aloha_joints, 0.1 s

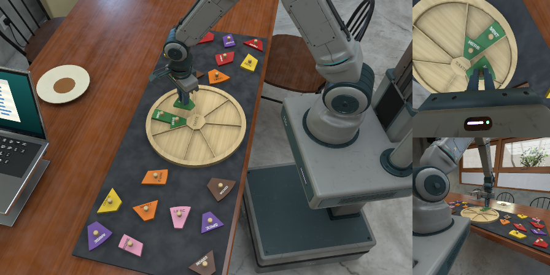R joints 29 32 7 114 -6 35 -48, 483 -183 815, 0 0 -100, 49 -87 0, 11. Torso joints 449. Base. Camera 499 556 1661, -7 -56 -82, -99 13 -1
[0.505, 0.551, 0.119, 1.984, -0.107, 0.618, -0.831, 0.10, 0.449, 0.000, 0.000, 0.000]

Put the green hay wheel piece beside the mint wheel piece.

[0.479, 0.625, 0.206, 1.856, -0.189, 0.676, -1.018, 0.00, 0.449, 0.000, 0.000, 0.000]
